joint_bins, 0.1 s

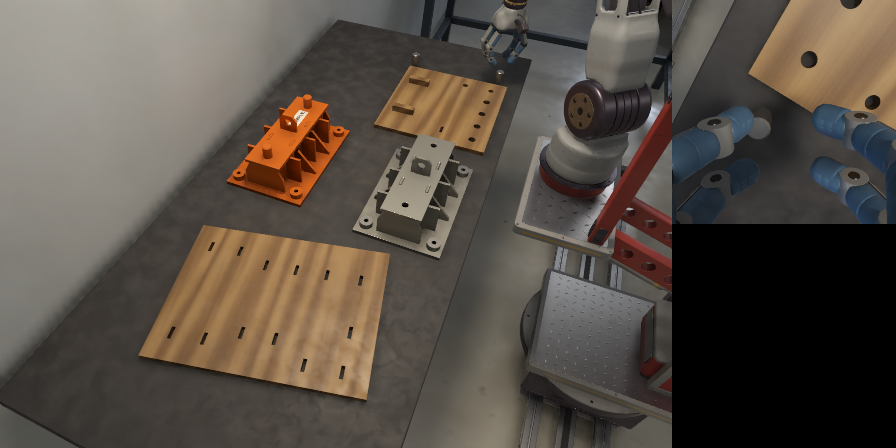R joints 51 15 126 1 40 -86, 557 -322 95, 0 1 -100, 82 57 1, 34, tips 19 -25 147, 18 25 147, -18 25 147, -18 -24 147. Torso joints 380. Base. Camera 462 1039 840, 27 -60 -75, -91 -41 0

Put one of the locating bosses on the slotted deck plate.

130 133 125 128 126 130 70 128 128 128 128 128 128 128 128 128 128 128 128 128 128 128 128
